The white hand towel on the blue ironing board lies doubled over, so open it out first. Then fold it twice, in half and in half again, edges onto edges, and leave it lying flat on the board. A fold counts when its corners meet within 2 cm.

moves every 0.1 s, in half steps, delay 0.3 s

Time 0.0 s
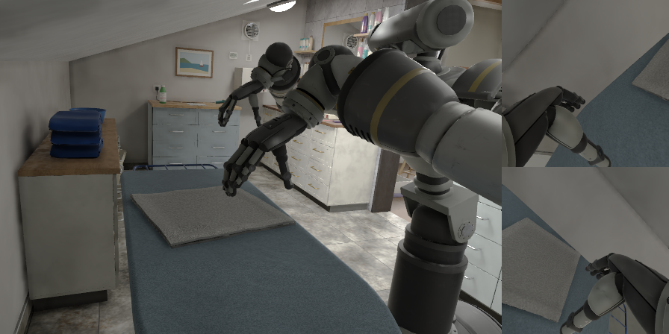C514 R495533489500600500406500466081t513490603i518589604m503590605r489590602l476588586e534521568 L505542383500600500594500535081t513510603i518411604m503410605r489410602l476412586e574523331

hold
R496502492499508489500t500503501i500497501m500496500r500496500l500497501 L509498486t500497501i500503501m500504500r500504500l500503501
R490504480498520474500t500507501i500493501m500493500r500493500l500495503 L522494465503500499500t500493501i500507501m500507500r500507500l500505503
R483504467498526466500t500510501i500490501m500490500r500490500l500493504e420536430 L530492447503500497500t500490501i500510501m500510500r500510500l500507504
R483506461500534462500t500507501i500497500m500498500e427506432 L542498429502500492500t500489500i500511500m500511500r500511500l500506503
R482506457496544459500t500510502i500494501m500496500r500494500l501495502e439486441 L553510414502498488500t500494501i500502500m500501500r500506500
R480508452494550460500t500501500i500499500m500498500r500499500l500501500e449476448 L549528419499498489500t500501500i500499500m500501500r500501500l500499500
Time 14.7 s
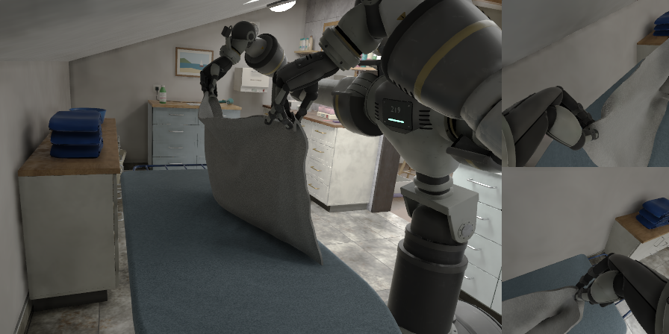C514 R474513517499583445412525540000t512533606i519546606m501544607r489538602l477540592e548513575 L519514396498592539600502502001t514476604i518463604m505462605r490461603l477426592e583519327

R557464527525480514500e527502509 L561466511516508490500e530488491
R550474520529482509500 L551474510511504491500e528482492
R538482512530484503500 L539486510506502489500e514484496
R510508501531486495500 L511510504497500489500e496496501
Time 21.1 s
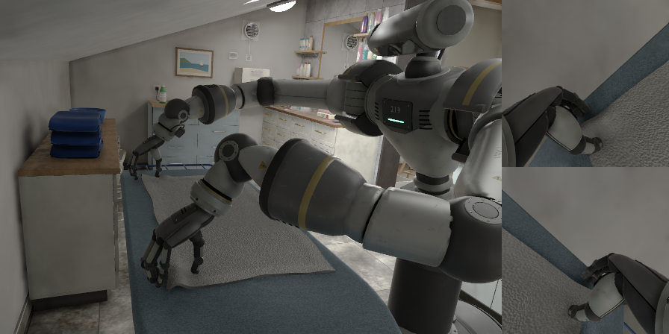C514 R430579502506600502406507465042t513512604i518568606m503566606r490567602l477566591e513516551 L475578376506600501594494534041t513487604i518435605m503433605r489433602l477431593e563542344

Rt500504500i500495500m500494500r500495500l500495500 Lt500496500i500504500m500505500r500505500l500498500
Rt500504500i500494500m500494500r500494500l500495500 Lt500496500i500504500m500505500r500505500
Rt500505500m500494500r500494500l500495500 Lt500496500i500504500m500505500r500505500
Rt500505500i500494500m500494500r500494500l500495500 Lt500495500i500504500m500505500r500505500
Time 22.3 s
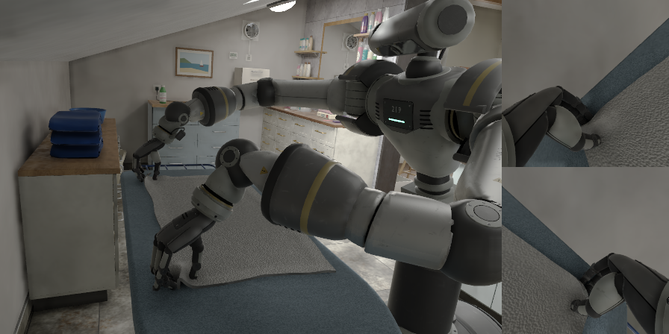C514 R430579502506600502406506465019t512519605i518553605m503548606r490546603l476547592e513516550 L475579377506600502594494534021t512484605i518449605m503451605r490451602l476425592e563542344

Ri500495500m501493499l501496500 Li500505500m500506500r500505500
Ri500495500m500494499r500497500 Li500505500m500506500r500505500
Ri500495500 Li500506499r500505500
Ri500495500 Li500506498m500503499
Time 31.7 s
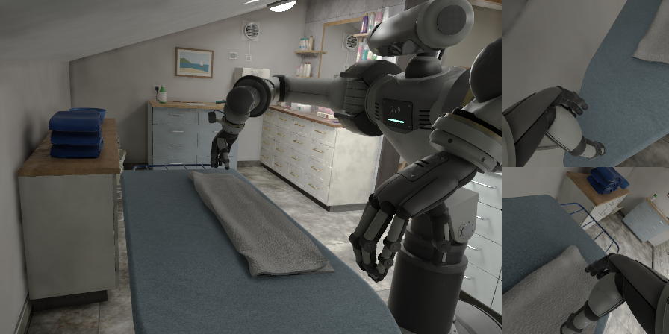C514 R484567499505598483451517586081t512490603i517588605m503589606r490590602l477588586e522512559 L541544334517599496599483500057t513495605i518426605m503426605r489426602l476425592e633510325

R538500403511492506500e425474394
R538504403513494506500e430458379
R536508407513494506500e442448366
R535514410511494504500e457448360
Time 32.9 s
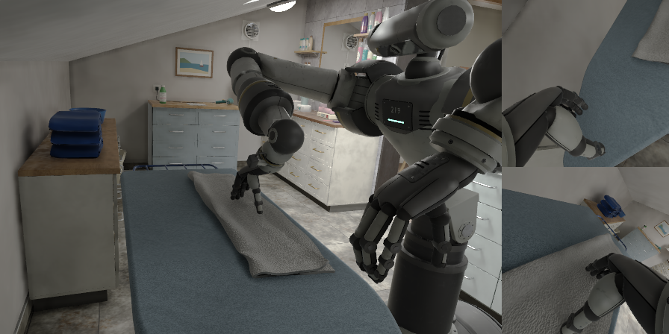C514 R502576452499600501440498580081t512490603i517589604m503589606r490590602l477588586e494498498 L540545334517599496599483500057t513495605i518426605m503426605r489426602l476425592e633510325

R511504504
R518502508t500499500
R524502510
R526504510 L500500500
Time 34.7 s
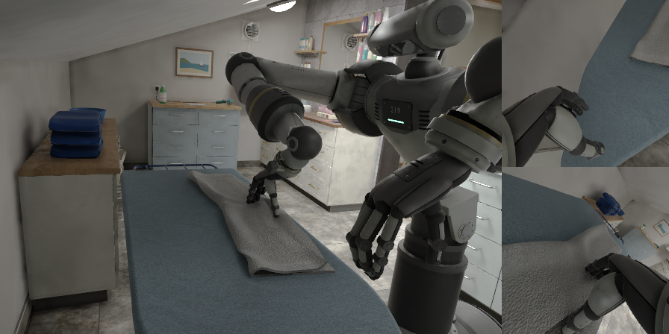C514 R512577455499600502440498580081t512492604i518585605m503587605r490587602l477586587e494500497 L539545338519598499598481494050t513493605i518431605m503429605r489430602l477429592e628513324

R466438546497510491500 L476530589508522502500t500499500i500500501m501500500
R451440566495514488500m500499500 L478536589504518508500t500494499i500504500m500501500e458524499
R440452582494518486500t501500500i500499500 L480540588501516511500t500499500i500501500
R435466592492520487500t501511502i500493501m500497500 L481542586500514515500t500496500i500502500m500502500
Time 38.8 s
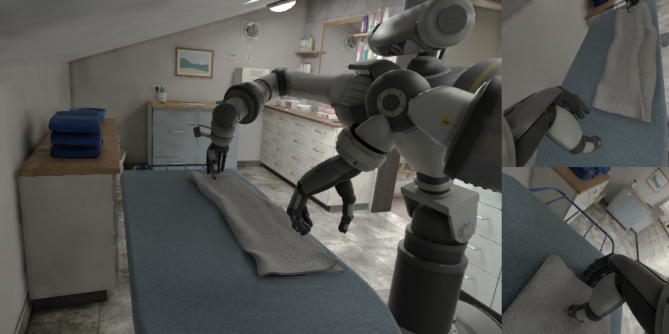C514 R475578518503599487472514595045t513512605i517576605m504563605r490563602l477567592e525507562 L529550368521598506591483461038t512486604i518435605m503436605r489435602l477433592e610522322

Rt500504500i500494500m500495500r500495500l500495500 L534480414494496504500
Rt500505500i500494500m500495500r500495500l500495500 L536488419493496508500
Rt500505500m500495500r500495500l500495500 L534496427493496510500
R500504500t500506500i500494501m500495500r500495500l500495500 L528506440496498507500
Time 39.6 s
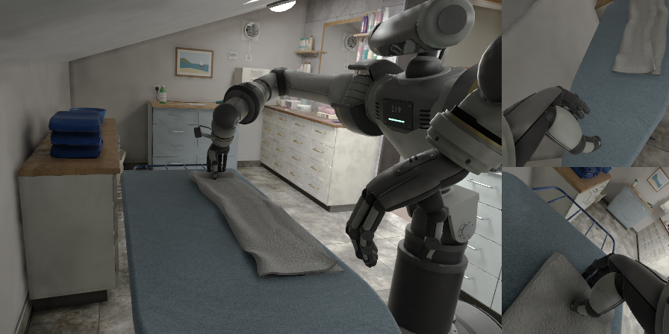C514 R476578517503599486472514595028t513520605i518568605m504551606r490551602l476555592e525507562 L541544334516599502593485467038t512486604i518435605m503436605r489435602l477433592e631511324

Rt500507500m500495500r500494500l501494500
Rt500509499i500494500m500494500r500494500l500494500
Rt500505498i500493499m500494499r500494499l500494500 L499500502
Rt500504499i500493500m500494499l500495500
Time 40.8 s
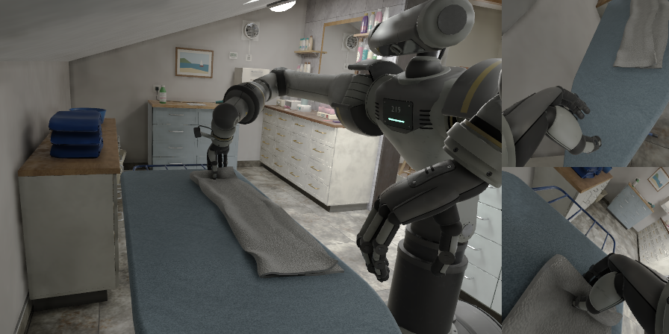C514 R476578517504599486472515595010t512523606i518548606m503542607r490539602l477540592e525507562 L541544332516599501593486467038t512486604i518435605m503436605r489435602l477433592e632510325

Rt500508498i499495498m500497498
Rt502520494i499491496m501493496
Rt503531488i498486494m501490495
Rt505537483i498482491m501489494
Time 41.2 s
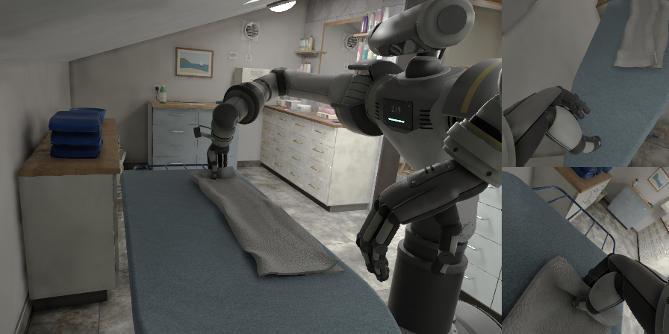C514 R476578517504599486472515595007t512523606i518543606m503542607r490539602l477540592e525507562 L541544333516599501593486467038t512486604i518435605m503436605r489435602l477433592e632510325

hold
Rt505534484
hold
Rm499488494
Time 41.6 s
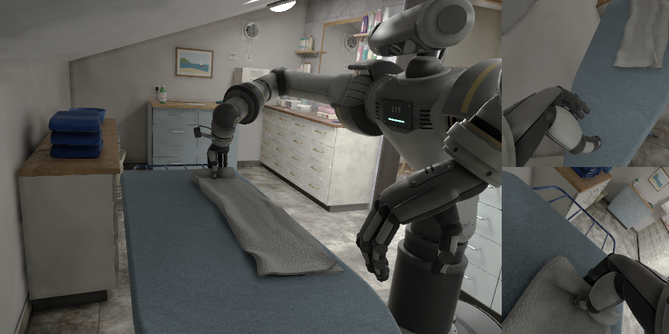C514 R476578517504599486472515595003t512527605i518543606m504542606r490539602l477540592e525507562 L541544333516599501593486467038t512486604i518435605m503436605r489435602l477433592e632510325

R500502500
R502482492
R508456482498500499500
R515434465
R520422452496500501500 L500500500
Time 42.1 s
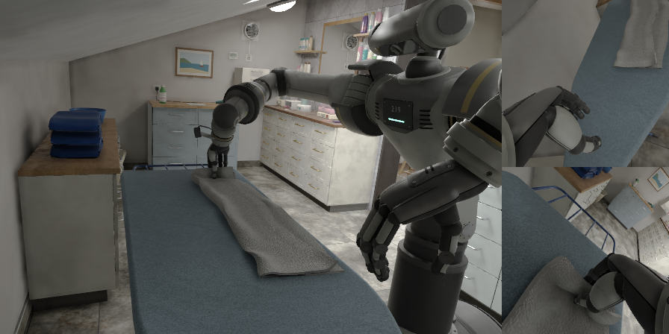C514 R476577516504599486472515595003t512528605i517543606m505542607r490539602l477540592e525506562 L541544333516599501593486467038t512486604i518435605m503436605r489435602l477433592e632510324

R523420442492500499500
R527426437490500499500
R519450454
R508480482
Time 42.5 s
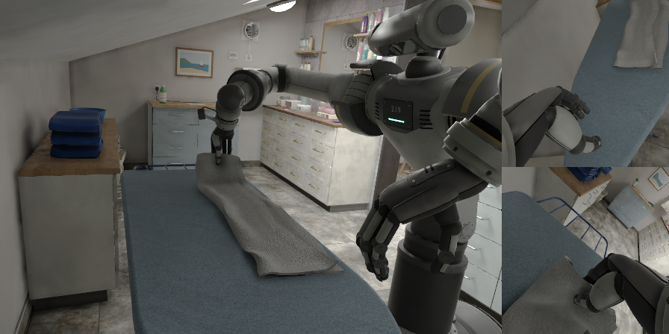C514 R480561506504598482472518594003t512527605i517543606m505542607r490539602l477540592e523502560 L541544333515599501593486467038t512486604i518435605m503436605r489435602l477433592e632511324

hold
hold
hold
hold
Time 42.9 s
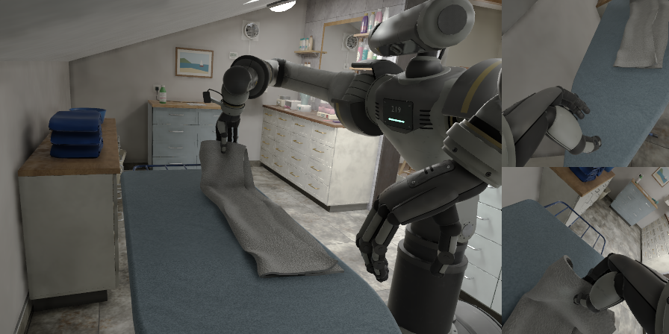C514 R483555500504598480472521594003t512527605i517543606m505542607r490539602l477540592e521500558 L541544333516599501593486467038t512486604i518435605m503436605r489435602l477433592e632511324

hold
R502498494
R514476464496500501500
R526452433491500501500
R533448416490498499500
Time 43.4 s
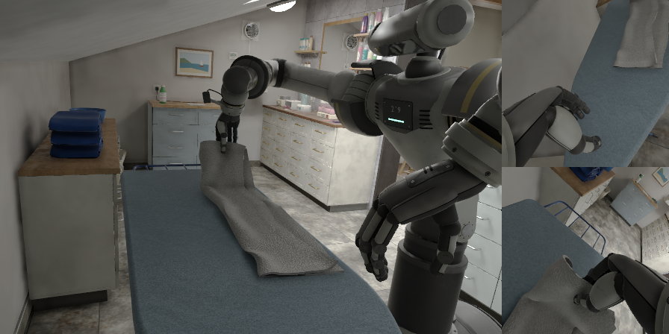C514 R483554500504598480472521594003t512527605i517543606m505542607r490539602l477540592e521499558 L541544333516599501593486467038t512486604i518435605m503436605r489435602l477433592e632511324

R537454411492498498500e463454444
R536464407494496498500e461452433
R538472403496496499500e460456422
R540484402499496497500e459462411
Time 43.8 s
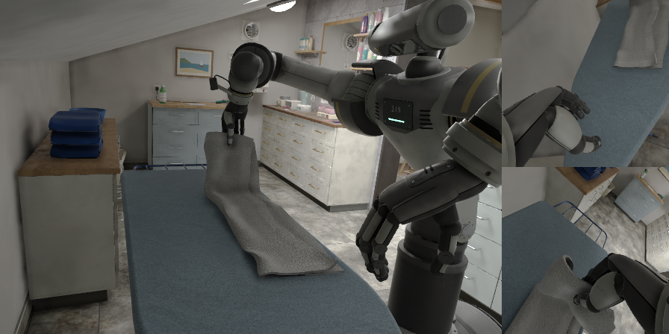C514 R489544483504596474471526592002t512527605i517543605m505542607r490539602l477540592e514492549 L541544333516599501593486467038t512486604i518435605m503436605r489435602l477433592e632511324

R540494402501496498500e460468401
R538504401503496497500e463476392
R538512401505496497500e470482385
R538520401506496500500e475490381
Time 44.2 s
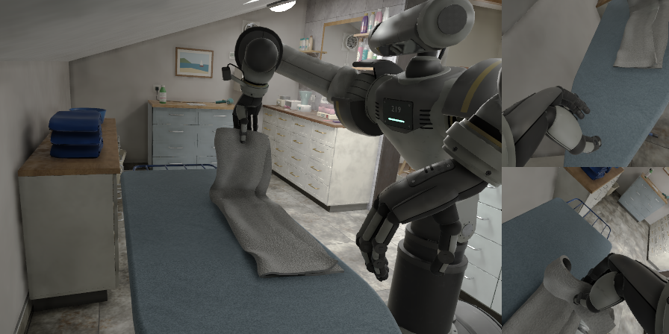C514 R498540462506596473469527591002t512527605i517543605m505542607r490539602l477540592e505483529 L541544333516599501593486467038t512486604i518435605m503436605r489435602l477433592e632511324

R539528403506498500500e483498377
R537536405508500501500e489506377
R536540407508500501500e497514377
R536544409508500502500e504522382
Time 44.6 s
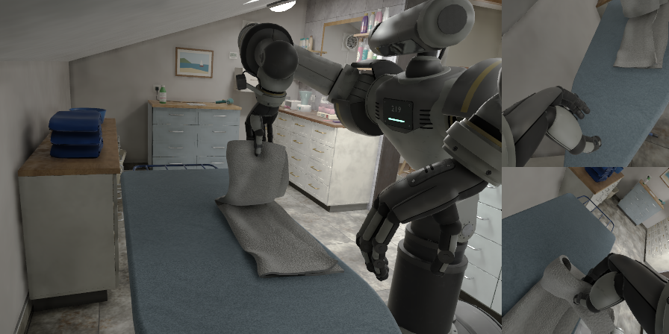C514 R506544440507597478467523592002t512527605i517543605m505542607r490539602l477540592e500481503 L541544333516599501593486467038t512486604i518435605m503436605r489435602l477433592e632511324

R536548413508502502500e513528387
R534554414508504502500e520534391
R533558418506504502500
R530558426506502502500e522558412
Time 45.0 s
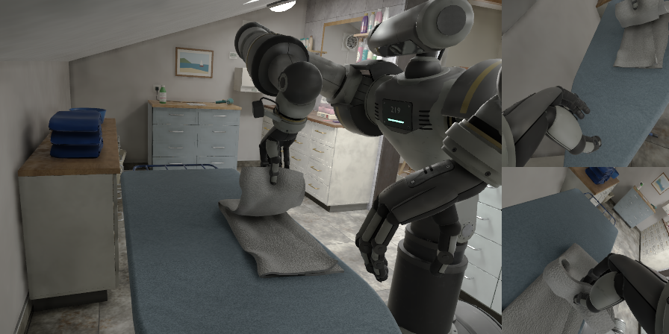C514 R514554420506599485467516593002t512528605i517543606m505542607r490539602l477540592e501485476 L541544333516599501593486467038t512486604i518435605m503436605r489435602l477433592e632511324

R525554436503502503500e515580433
R518546456e509578459
R511534472e505560477
R506516487500500500500e504532489
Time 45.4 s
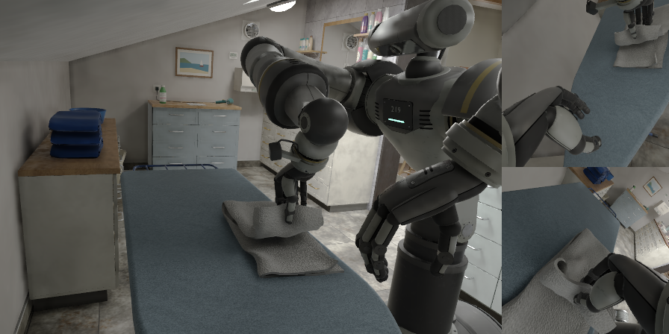C514 R520567404504599489469511595002t512528605i517543606m505542607r490539602l477540592e505498457 L541545332516599501593486467038t512486604i518435605m503436605r489435602l477433592e632511324

R501506496
Rm500487493
hold
hold
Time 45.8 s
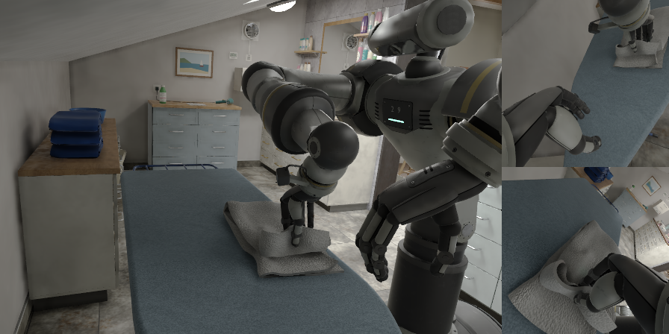C514 R522571400504599490470511595002t512528605i517543606m505542607r490539602l477540592e506506453 L541544332516599501593486467038t512486604i518435605m503436605r489435602l477433592e632510324

Rt505534484i498481491
hold
hold
Rt505534483
Rt505535483
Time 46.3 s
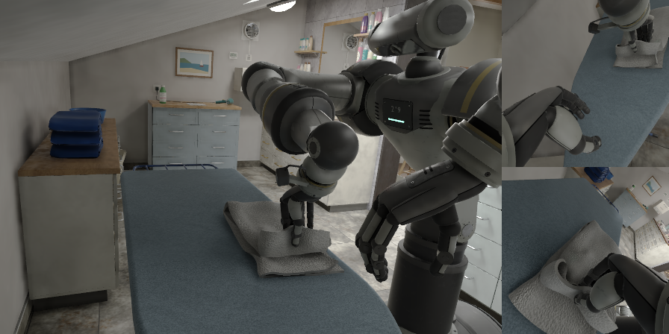C514 R522571400504599490470511595002t512528605i518543606m502542607r490539602l477540592e506506453 L541544333516599501593486467038t512486604i518435605m503436605r489435602l477433592e632511324

R503500499
R506500494e502508494
R509500490e503516490
Ri497480490
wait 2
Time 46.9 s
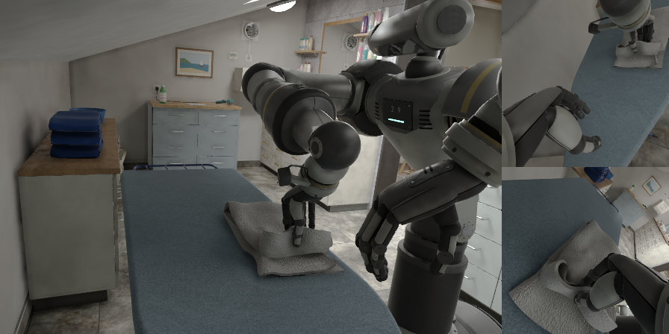C514 R523571399504599490470511595002t512528605i518543606m502542607r489539602l477540592e506508452 L541545333516599501593486467038t512486604i518435605m503436605r489435602l477433592e632511324

hold
hold
Rt505534484i497481491m502488493r500499500l500501500e499508502
R499498502t503521491i499493497m501499497r499507501l499506501
Rt501499499i500512501m500514499r498521501l497521502e496516505
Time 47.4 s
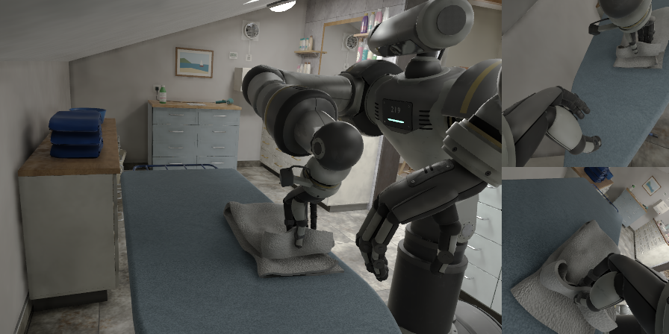C514 R523571399504599490470511595002t512528605i518543606m502542607r489539603l477540592e506508452 L541544333516599501593486467038t512486604i518435605m503436605r489435602l477433592e632511324

R499498502t500483500i500524500m500524499r499525500l499527500
R499500504t500479500i499524499m501519499r500522499l501521499e497512503
R499496504i499517498m501512499r502512499
Rt500493499i499507499m500507499r502506499l502506499
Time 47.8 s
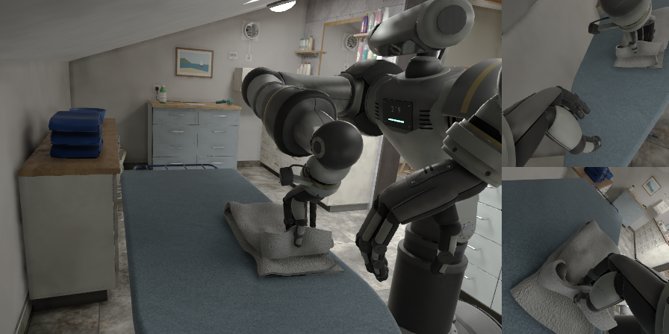C514 R523571399504599490469511595009t513528604i519549607m503550606r488551604l474552594e506511453 L541545333516599501593486467038t512486604i518435605m503436605r489435602l477433592e632511324

Ri500501500l501504499
Rt500501500
Rr500501500
hold
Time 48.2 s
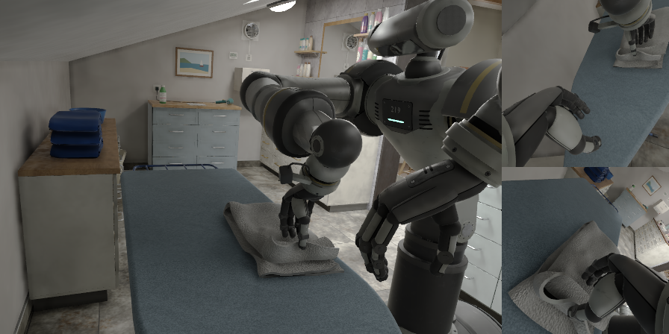C514 R523570400504599489470511595047t513509605i518569605m504567605r490568602l476569592e505511454 L541544333516599501593486467038t512486604i518435605m503436605r489435602l477433592e632511324

hold
R499498502492500498500t500498500i500502500m500501500r500502500l500502500
R499496502482500496500t500495500i500505500m500505500r500505500l501503500
R499494502478500495500t500492500i500509500m500508500r500509500l501505499e483488532
R500494500477500493500t500491500i500509500m500509500r500509500l500506499e484476531
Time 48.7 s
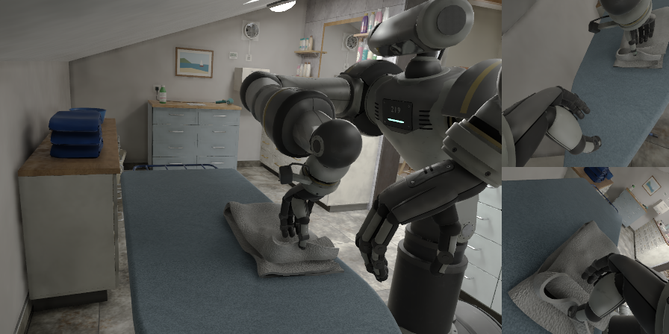C514 R523570400504599489470512595047t513510605i518569606m503569605r490569602l477571592e505511455 L541544333516599501593486467038t512486604i518435605m503436605r489435602l477433592e632511324

R499494497478500491500l500505499
R498494499480500491500
R500492500479500493500l500502499
R502492501481500494500
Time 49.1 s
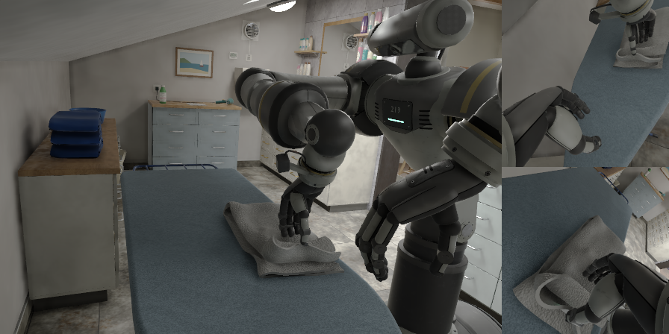C514 R523569399508596473470528591064t512501605i518578606m503578605r490578602l477578591e501508462 L541545333516599501593486467038t512486604i518435605m503436605r489435602l477433592e632511324

R500494500487500496500
R499498497
hold
hold
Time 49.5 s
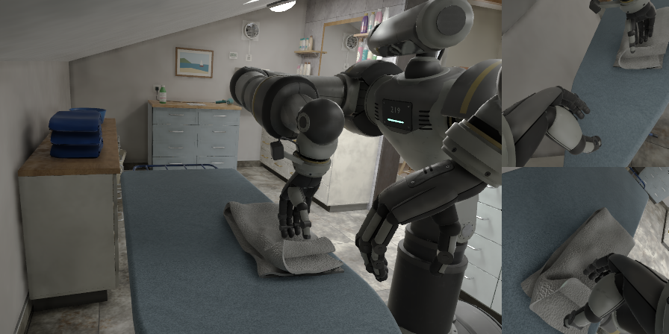C514 R523567399513590459472543586068t512499605i518579606m503579605r490580602l477578590e498509468 L541544333515599501593486467038t512486604i518435605m503436605r489435602l477433592e632511324

hold
R503504497498502506500
R504508493496506511500
R505508491498508514500
